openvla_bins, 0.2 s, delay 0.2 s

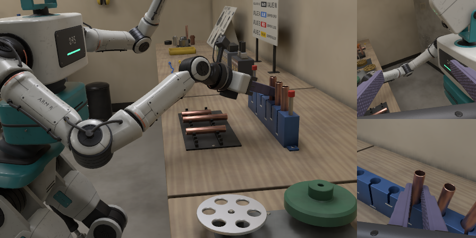R 257 -75 1034, 84 16 51, 46 25 -85, 18. L -110 -402 1172, -34 50 -79, -93 -6 37, 128. Camera 372, -6 -95 -32

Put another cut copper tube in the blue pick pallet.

128 128 128 128 128 128 68 128 128 128 128 128 128 255
